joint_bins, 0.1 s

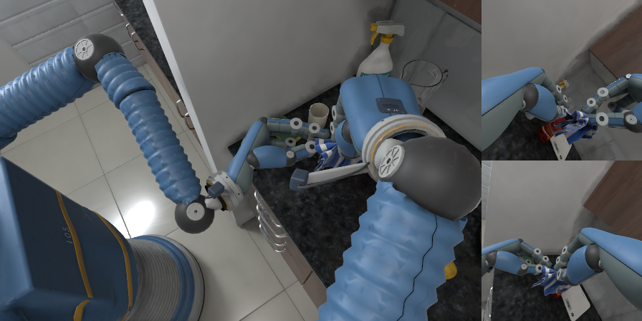R joints 119 46 84 73 -57 -63 -22, 787 -264 350, 14 16 -98, 63 75 21, 0, tips 27 61 199, 42 82 200, 13 83 200, -18 69 90. L joints 108 -8 72 91 26 100 17, 774 -208 275, 88 -47 -10, -47 -88 0, 0, tips 28 -68 199, 43 -86 201, 10 -81 200, -19 -69 90. Torso joints 135. Camera 488 -458 865, 17 46 -87, 85 -52 -10

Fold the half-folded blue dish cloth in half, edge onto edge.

128 128 128 128 128 128 128 0 128 128 128 128 128 128 128 128 128 128 128 128 128 128 128 128 128 128 128 0 128 128 128 128 128 128 128 128 128 128 128 128 128
